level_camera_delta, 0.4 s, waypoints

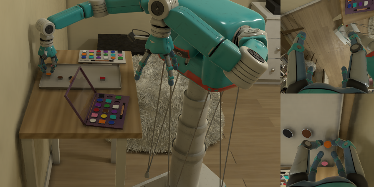R -389 870 1617, 1 100 0, -76 1 65, 33, tips 0 -23 123, 23 0 123, 0 24 124, -23 0 123. L 86 552 1045, 0 100 0, -54 0 84, 126, tips 0 73 123, 73 0 123, 0 -73 123, -73 0 123. Base. Camera 911, 3 52 85, 100 -6 0

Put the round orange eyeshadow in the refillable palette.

R499525501500500501501t500500500i499500500m500499500r500500500 L500500500 B500500500
